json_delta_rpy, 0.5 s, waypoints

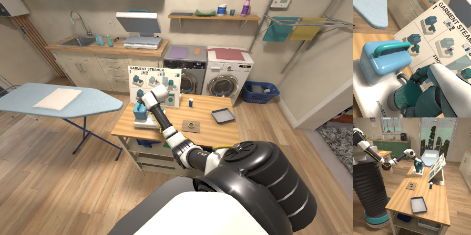R 581 -286 136, 0 0 -100, 98 -22 0, 43, tips 15 17 124, 24 75 125, 6 75 125, -10 41 57, -21 40 52. Base. Head -38 49. Camera 53 -51 696, 52 -40 -76, -61 -79 0

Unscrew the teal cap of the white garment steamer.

{"arm": {"position": {"x": -1.8, "y": 0.5, "z": 0.3}, "rotation": {"roll": 0.4, "pitch": 0.2, "yaw": 62.6}, "grip": 0.29, "thumb": {"thumb_x": 3.9, "thumb_y": 40.9, "thumb_z": -14.2}, "index": {"index_x": -2.5, "index_y": -22.7, "index_z": -6.0}, "middle": {"middle_x": -0.3, "middle_y": -20.8, "middle_z": -7.0}, "ring": {"ring_x": -1.0, "ring_y": 0.8, "ring_z": -0.7}, "little": {"little_x": -0.2, "little_y": 1.3, "little_z": -1.1}}}
